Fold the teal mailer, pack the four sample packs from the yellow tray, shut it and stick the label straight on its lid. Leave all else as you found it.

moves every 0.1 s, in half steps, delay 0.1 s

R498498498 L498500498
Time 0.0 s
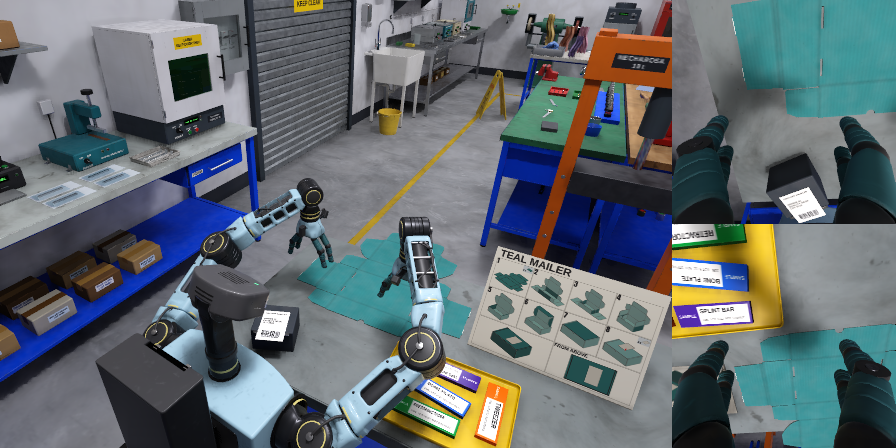C530 R550693481500600500417500556112t519434631i519566631m481566631r481434631e546672412 L483694537499600500583500444112t519566631i519434631m481434631r481566631e420674506

R498496498 L498496498
R498486498e499488504 L498488498e504488499
R498474500e499474504 L498474498e502476500
R498458500e499458504 L496458497e502460500
R496446497e497450504 L496444497e505450497
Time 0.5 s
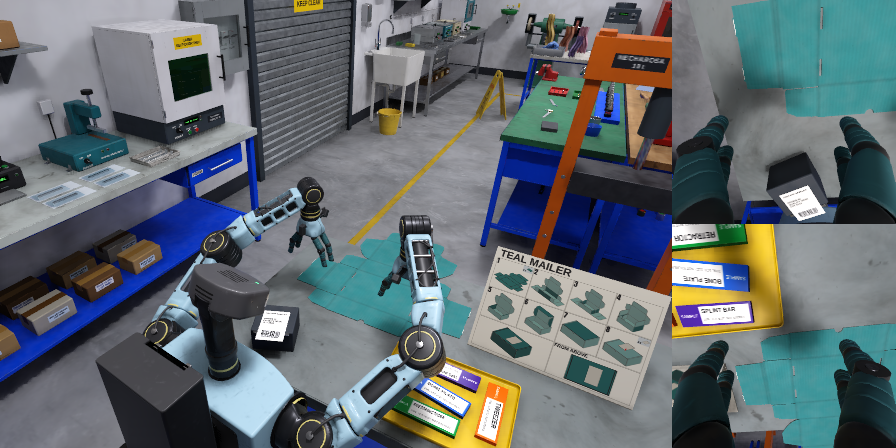C530 R550690481500600500417500556112t519434631i519566631m481566631r481434631e546668412 L483692537499600500583500444112t519566631i519434631m481434631r481566631e420670506

R498432498e493442507 L496434497e511442492
R498434498e495444507 L498436498e511442492
R498440500e495446505 L498440500e509444495
R498446498e499448504 L498444500e504446499
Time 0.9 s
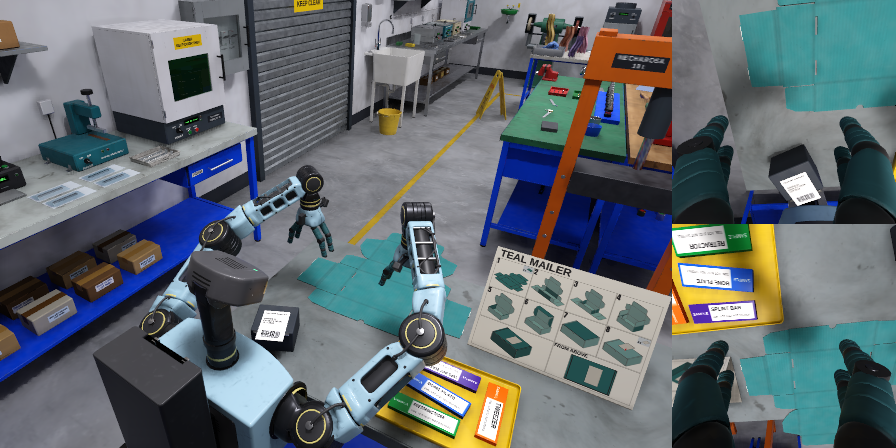C530 R550681481500600500417500556112t519434631i519566631m481566631r481434631e546661413 L483683537499600500582500443112t519566631i519434631m481434631r481566631e421663505

R498446498e499446504 L498444500e504446501
R498444498e500444502 L498444498e502446500
R498440498e497442504 L496440497e504444499
R498440498e497444504 L496442497e504444499
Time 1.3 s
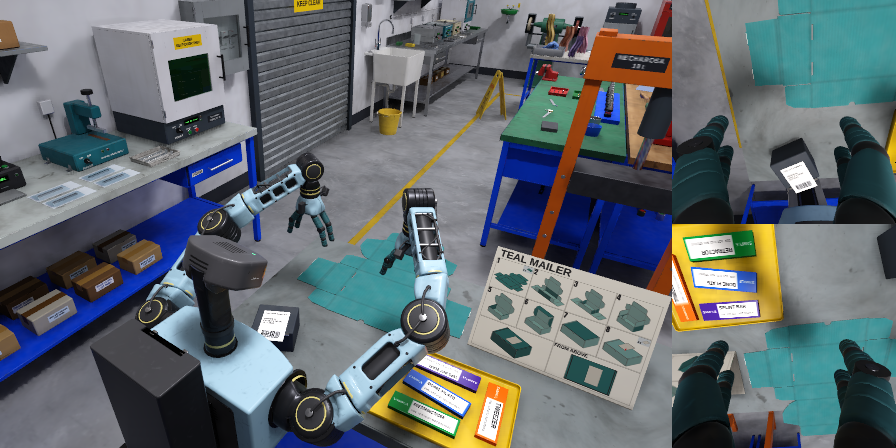C530 R550672481500600500417500556112t519434631i519566631m481566631r481434631e546652413 L483673537499600500583500444112t519566631i519434631m481434631r481566631e421654505

R496442497e497444504 L496442497e504446499
R496446499e499446504 L498446498e502446498
R498444500e499446504 L498444498e504446499
R498442498e499444504 L498444498e504444499
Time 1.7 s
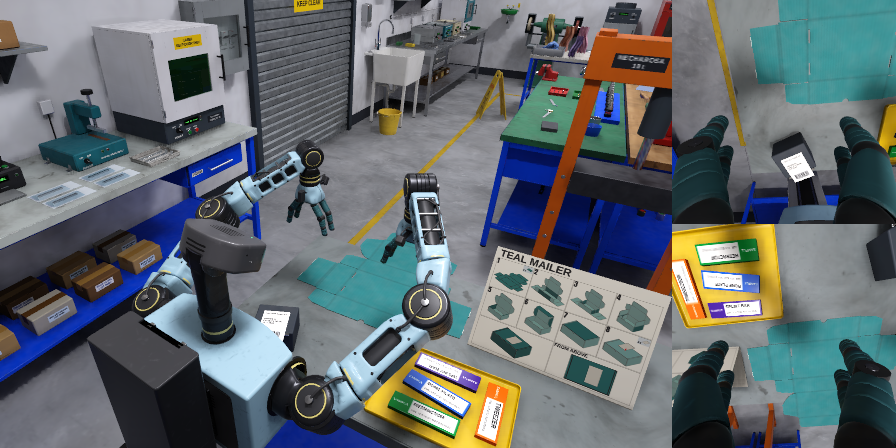C530 R550661481500600500417500556112t519434631i519566631m481566631r481434631e546640413 L483663537499600500583500444112t519566631i519434631m481434631r481566631e421642505

R498442498e499444504 L496444497e502444498
R498446498e500446502 L496448497e502446500
R498456498e502450500 L496454497e497452504
R498468498e504462501 L498468498e497464506
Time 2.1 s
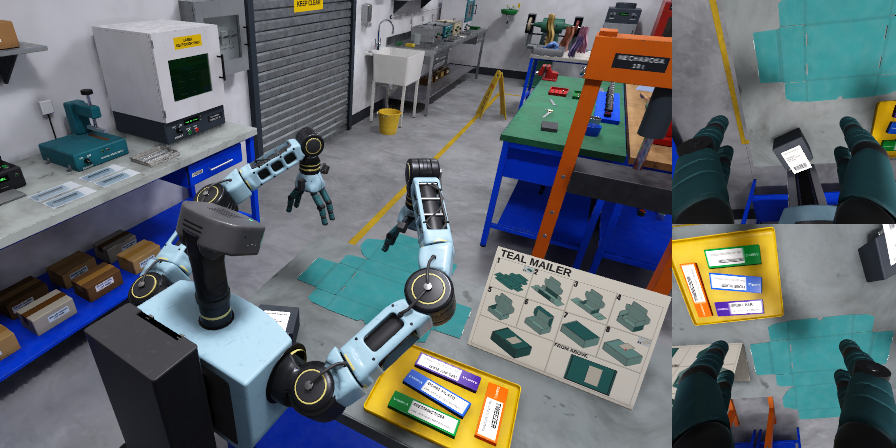C530 R550652481500600500417500556112t519434631i519566631m481566631r481434631e546631413 L483654537499600500583500444112t519566631i519434631m481434631r481566631e421633506

L498482500
hold
hold
hold
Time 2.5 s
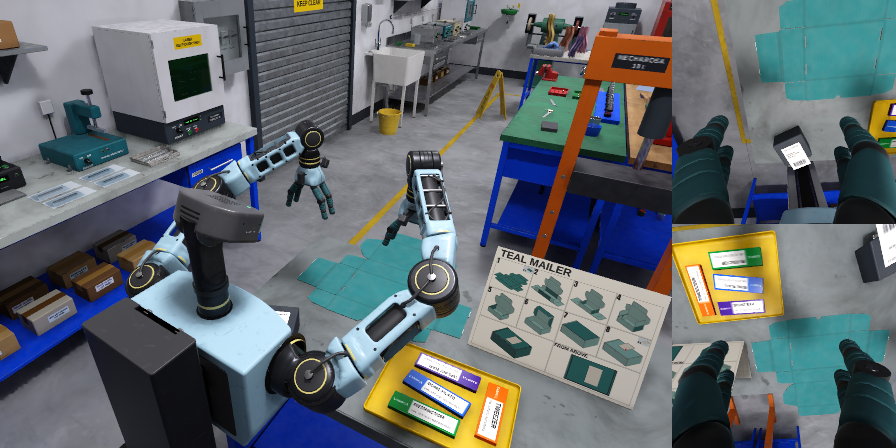C530 R550650481500600500417500556112t519434631i519566631m481566631r481434631e547628412 L483651537499600500583500444112t519566631i519434631m481434631r481566631e420630506

R496496497
L497498495
hold
B496504500
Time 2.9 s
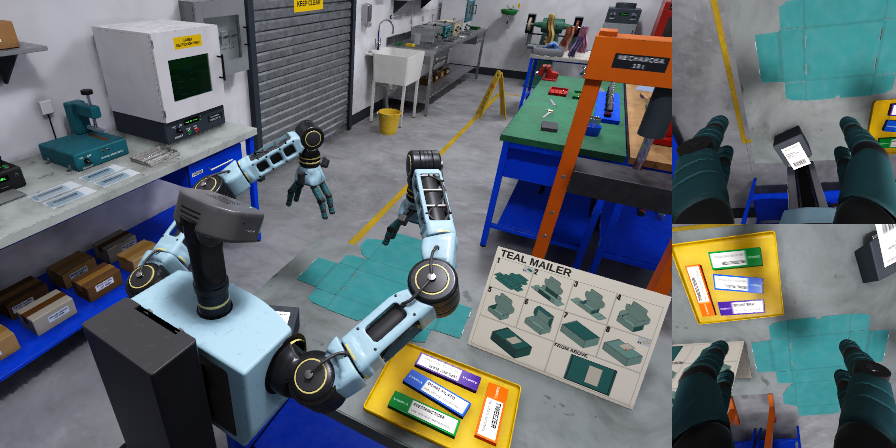C530 R550649481500600500417500556112t519434631i519566631m481566631r481434631e546628412 L483651537499600500583500444112t519566631i519434631m481434631r481566631e420630506

B488514500
B478525500
B471533500
B469535500
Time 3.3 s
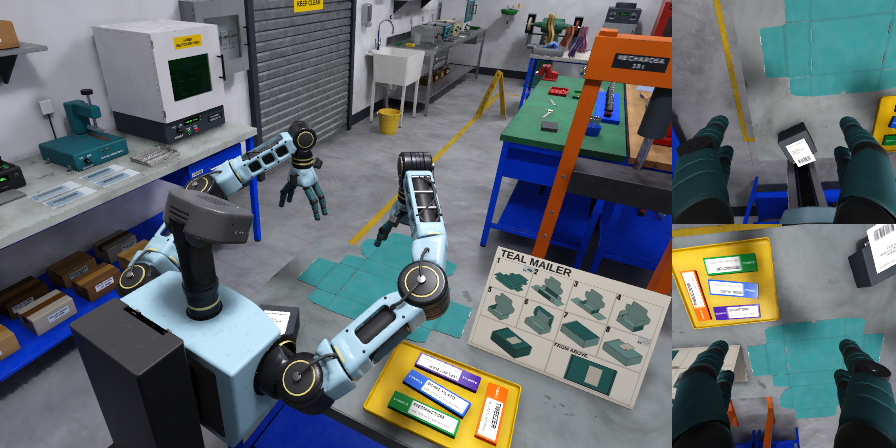C530 R542650480499600500417499556112t519434631i519566631m481566631r481434631e539628411 L475651536499600500582501443112t519566631i519434631m481434631r481566631e412630506

R494498499 B474530500
B484518500
B494507500
B500506500
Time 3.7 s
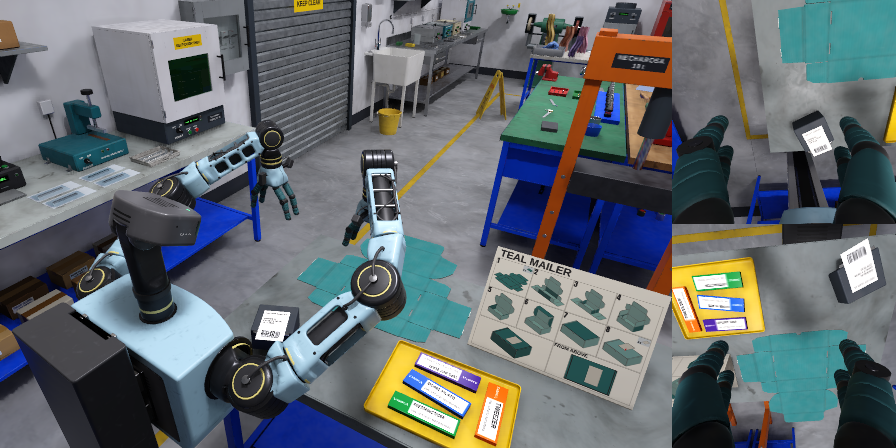C530 R525649478500600500417500556112t519434631i519566631m481566631r481434631e522628410 L458651534500600500583500444112t519566631i519434631m481434631r481566631e397630503

B501512500
B500521500
B498530500
B498537500
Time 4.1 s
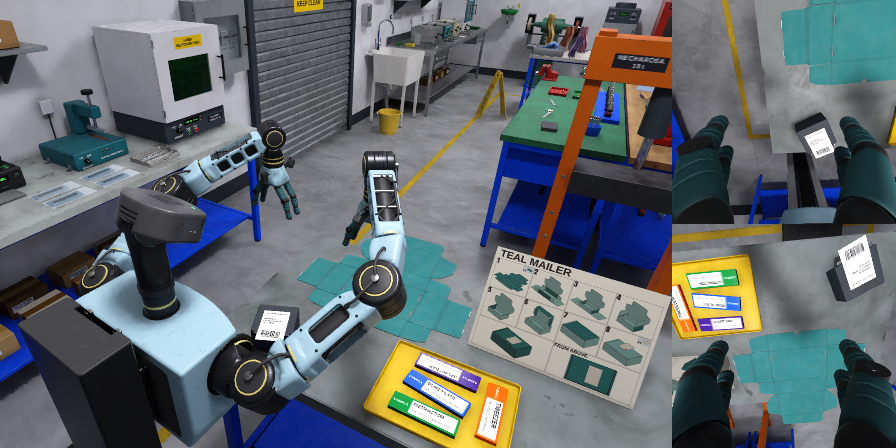C530 R522650481499600501417499556112t519434631i519566631m481566631r481434631e519628412 L455651537499600500583501444112t519566631i519434631m481434631r481566631e393630506

B498543500
B498549499
B498555499
B498559500
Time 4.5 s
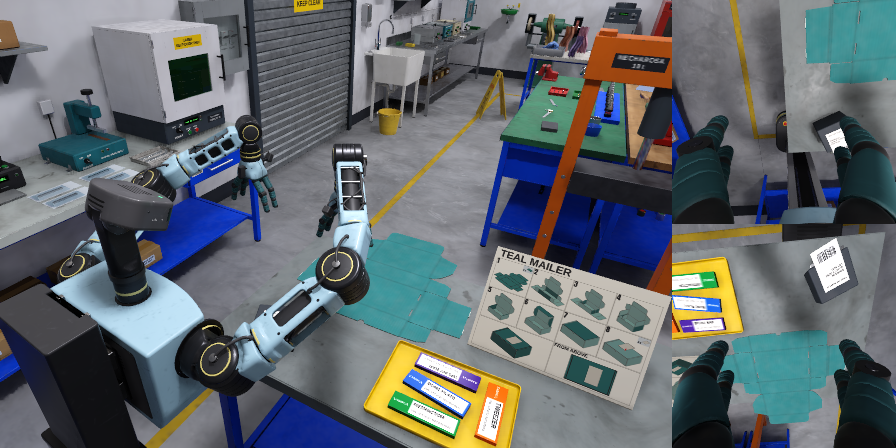C530 R503650493499600500417499556112t519434631i519566631m481566631r481434631e498628424 L436651549499600500582501443112t519566631i519434631m481434631r481566631e372630519

B498563500
B498566500
B498569499
B497570499
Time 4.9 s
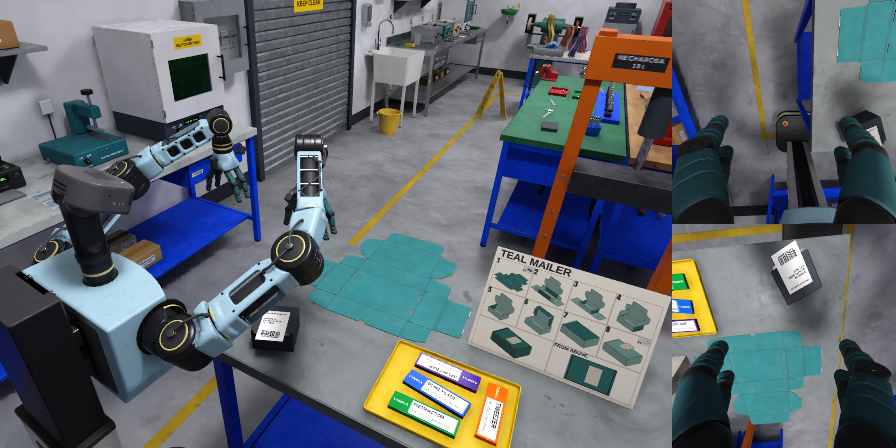C530 R478649508500600500417500556112t519434631i519566631m481566631r481434631e474628439 L411651564499600500582500443112t519566631i519434631m481434631r481566631e348630534

B497571499
B497571500
B498569500
B498567500
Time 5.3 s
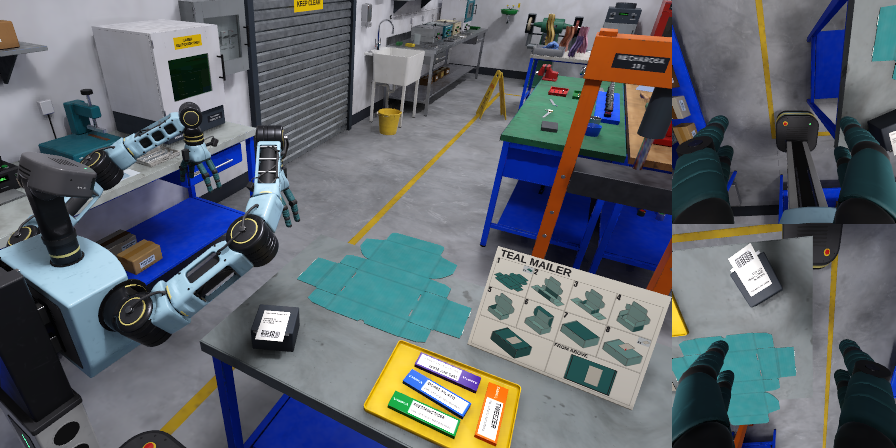C530 R455649522500600500417500556112t519434631i519566631m481566631r481434631e455628451 L388651578499600500582500443112t519566631i519434631m481434631r481566631e329630546

B498564500
B497561499
B498556499
B498551500
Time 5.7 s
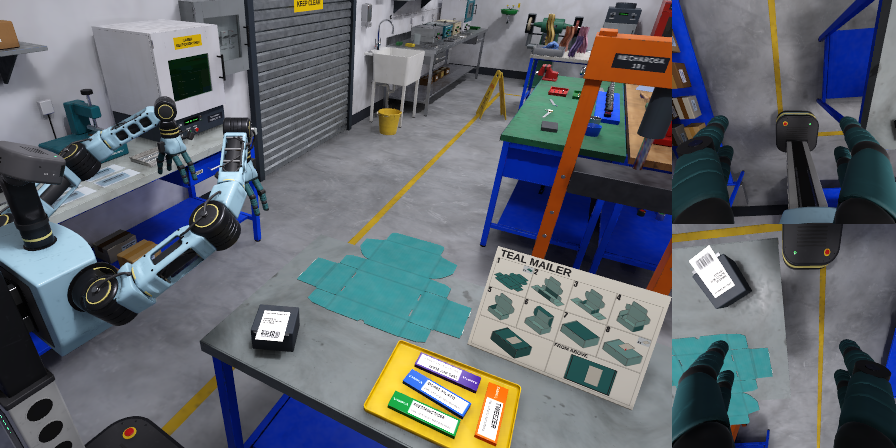C530 R430649538500600500417500557112t519434631i519566631m481566631r481434631e426628469 L363651594499600500582500443112t519566631i519434631m481434631r481566631e300630564

B498545500
B498538500
B499531500
B500524500
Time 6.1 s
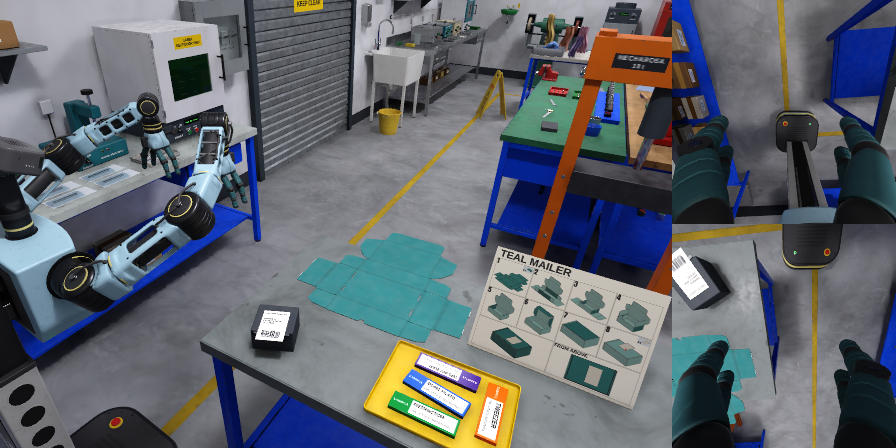C530 R415649547500600500417500556112t519434631i519566631m481566631r481434631e411628478 L348651604500600499582500443112t519566631i519434631m481434631r481566631e286630573

B500517499
B499509500
hold
hold
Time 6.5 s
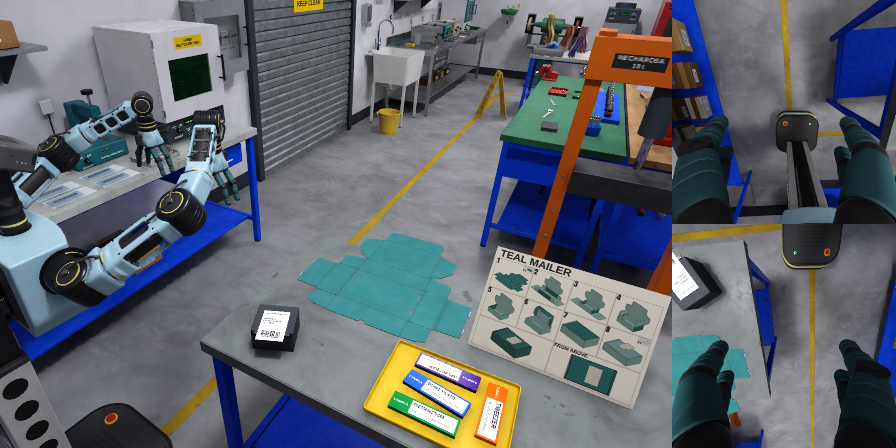C530 R411649550500600500417500556112t519434631i519566631m481566631r481434631e407628481 L344651606500600499582500443112t519566631i519434631m481434631r481566631e282630576

hold
hold
hold
hold
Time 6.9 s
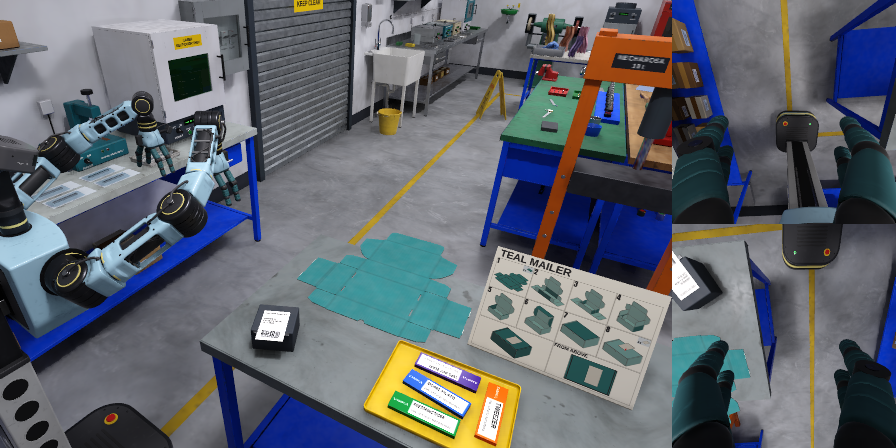C530 R412649549500600500417500556112t519434631i519566631m481566631r481434631e407628481 L345651606499600500582500443112t519566631i519434631m481434631r481566631e282630575

hold
hold
hold
B501502497
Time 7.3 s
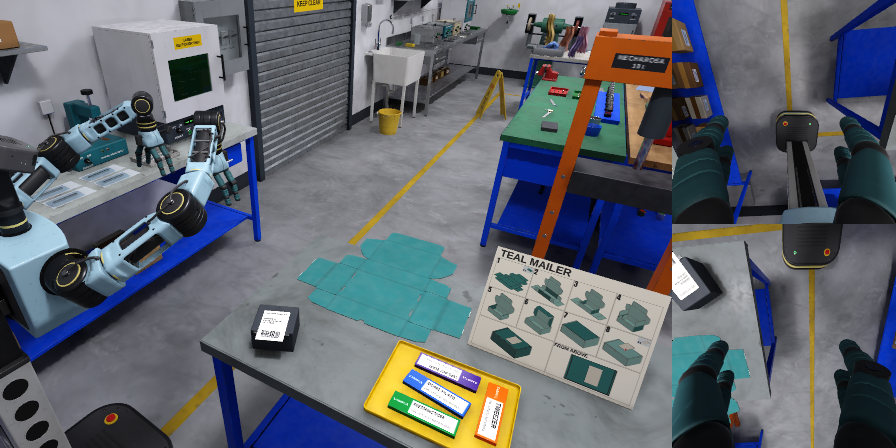C530 R412649549500600500417500556112t519434631i519566631m481566631r481434631e408628481 L345651606499600500582500443112t519566631i519434631m481434631r481566631e282630575

B503505491
B506508485
B509511479
B512514473
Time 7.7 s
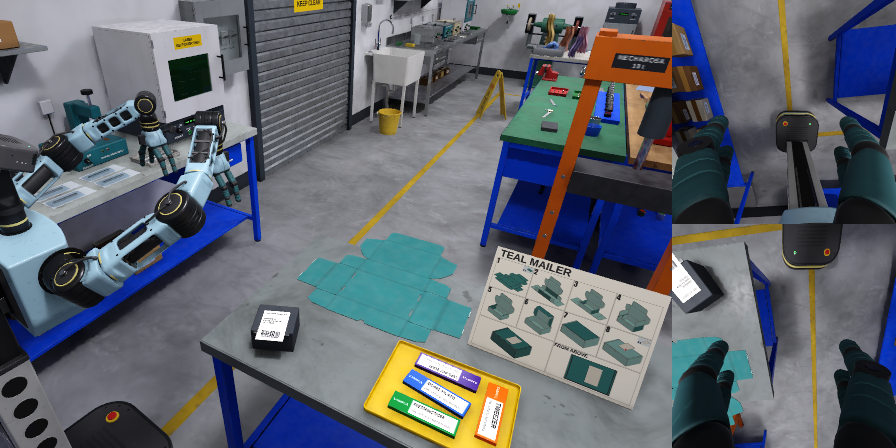C530 R414649548500600500420500560112t519434631i519566631m481566631r481434631e406628480 L349651607499600500580500440112t519566631i519434631m481434631r481566631e285630580

B514517466
B517520460
B519523455
B521526450
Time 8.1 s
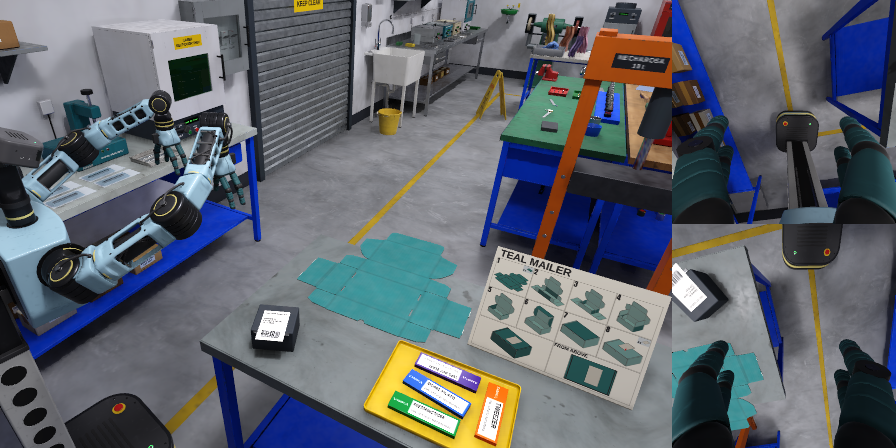C530 R418649545500600500426500567112t519434631i519566631m481566631r481434631e405628478 L360651610499600500574500432112t519566631i519434631m481434631r481566631e292630587

B523528445
B526531440
B528533436
B530535432
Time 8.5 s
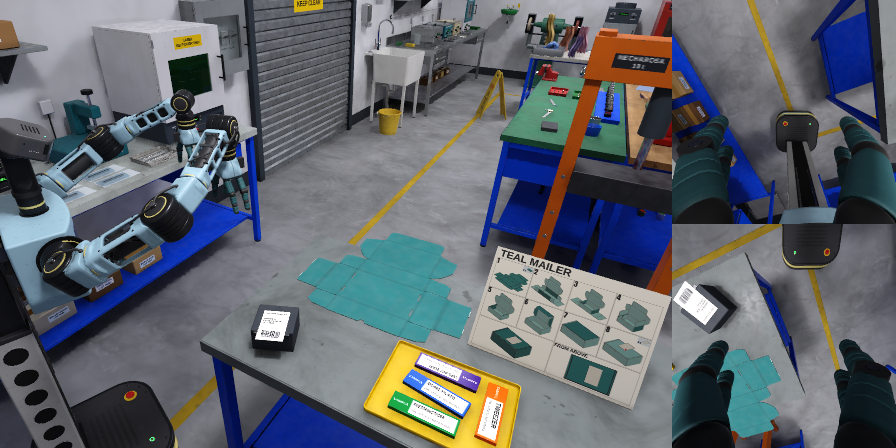C530 R425649539500600501439500579112t519434631i519566631m481566631r481434631e401628475 L378651613499600500561500421112t519566631i519434631m481434631r481566631e307630601

B531536428
B533537424
B535539422
B536541419
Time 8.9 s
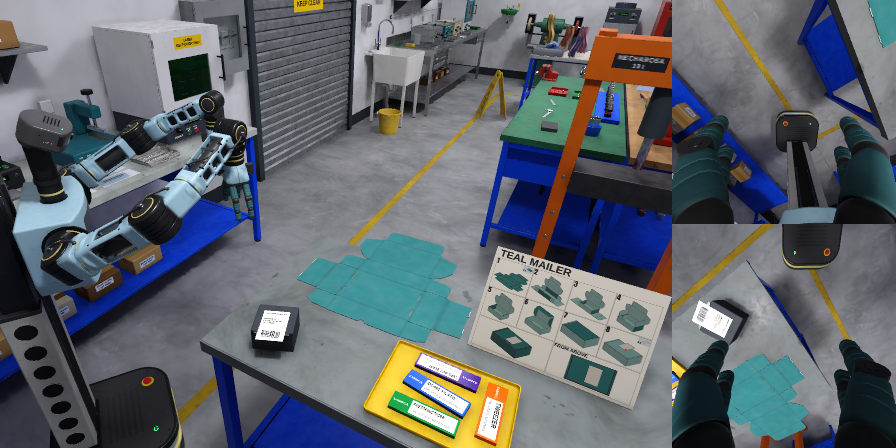C530 R433649528500600500460500592112t519434631i519566631m481566631r481434631e393628472 L406651611499600500539500408112t519566631i519434631m481434631r481566631e337630619

B536541417
B537542416
B538542415
B538543414
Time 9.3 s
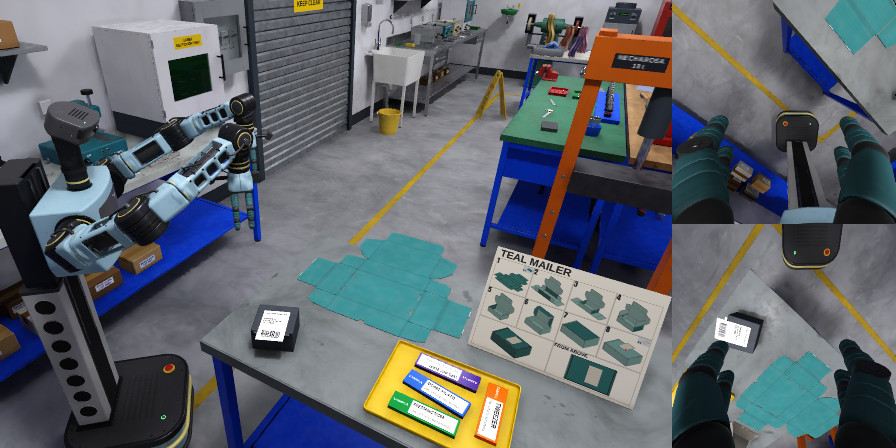C530 R438649516500600500484500599112t519434631i519566631m481566631r481434631e385628471 L432651603499600500515500401112t519566631i519434631m481434631r481566631e368630628

B538543414
B538543414
B538542415
B537541416
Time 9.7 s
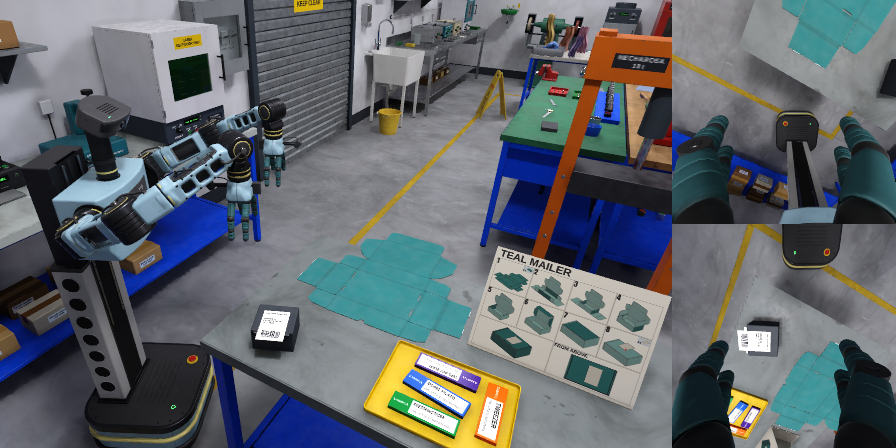C530 R440649502500600500510500599112t519434631i519566631m481566631r481434631e377628473 L457651588499600500489500401112t519566631i519434631m481434631r481566631e400630628

B536540418
B535540420
B534539423
B532537426
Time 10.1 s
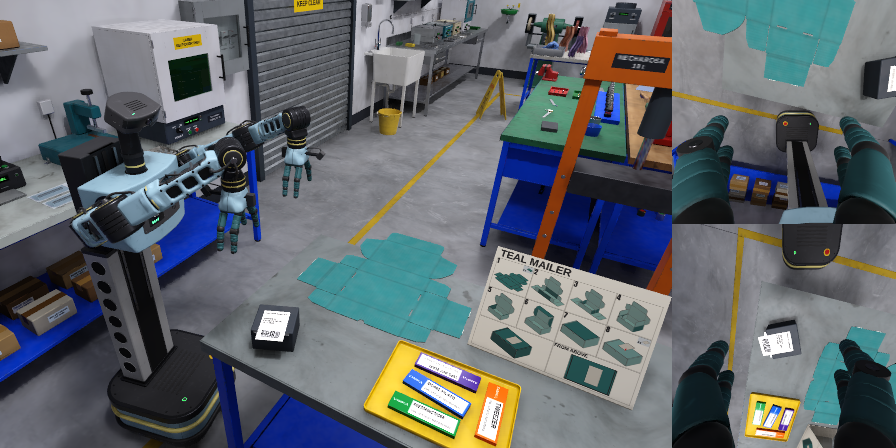C530 R438649489500600500534500594112t519434631i519566631m481566631r481434631e370628475 L475651568499600501466500406112t519566631i519434631m481434631r481566631e430630621

B531535429
B529534433
B527532437
B525530442
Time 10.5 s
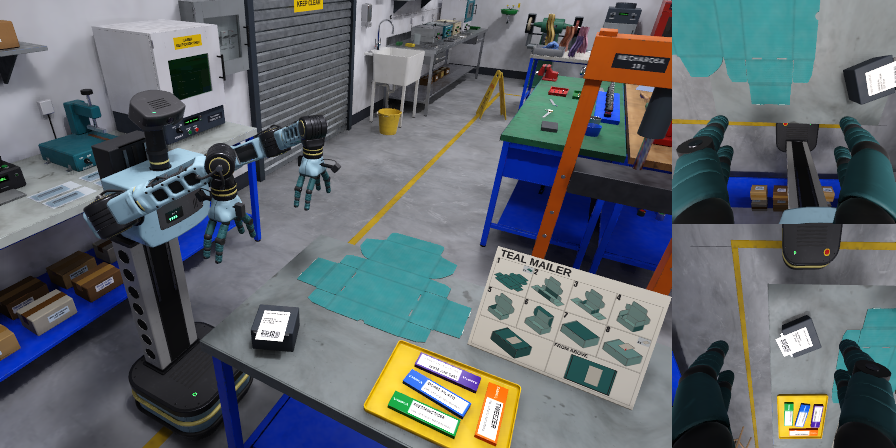C530 R434649478500600500552500585112t519434631i519566631m481566631r481434631e365628479 L487651548500600501447500415112t519566631i519434631m481434631r481566631e453630609

B523527447
B520524452
B518522457
B516519462
